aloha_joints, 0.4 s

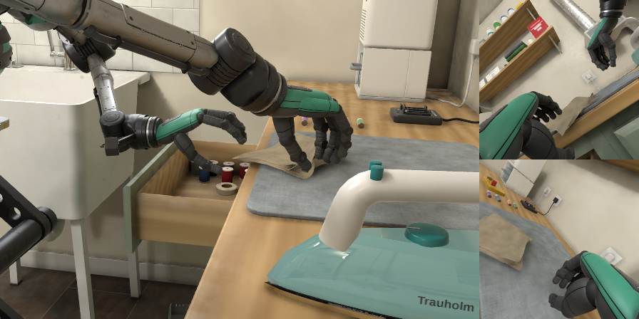R joints 104 33 -112 93 -129 19 -129, 612 10 246, 27 24 -93, 69 62 36, 16, tips 15 31 125, 21 62 126, 4 63 125, -12 63 122, -27 65 109. L joints 14 65 -59 127 -67 -64 113, 457 199 183, 83 -1 -55, -55 0 -83, 59, tips 15 -10 124, 21 -85 126, 4 -84 125, -12 -84 122, -27 -86 109. Torso joints 243. Camera 607 -720 471, -13 94 -31, 99 15 3
[0.242, 1.138, -1.032, 2.218, -1.176, -1.116, 1.971, 0.62, 0.015, -0.010, 0.124, 0.021, -0.085, 0.126, 0.004, -0.084, 0.125, -0.012, -0.084, 0.122, -0.027, -0.086, 0.109, 1.818, 0.584, -1.961, 1.620, -2.250, 0.334, -2.260, 0.17, 0.015, 0.031, 0.125, 0.021, 0.062, 0.126, 0.004, 0.063, 0.125, -0.012, 0.063, 0.122, -0.027, 0.065, 0.109, 0.243]

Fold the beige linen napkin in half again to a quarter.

[0.234, 1.075, -1.054, 2.103, -1.384, -1.163, 2.098, 0.60, 0.015, -0.011, 0.124, 0.021, -0.083, 0.126, 0.004, -0.084, 0.125, -0.012, -0.084, 0.122, -0.027, -0.086, 0.109, 1.745, 0.492, -1.875, 1.599, -2.358, 0.429, -2.172, 0.17, 0.015, 0.031, 0.125, 0.021, 0.063, 0.126, 0.004, 0.063, 0.125, -0.012, 0.063, 0.122, -0.027, 0.065, 0.109, 0.243]
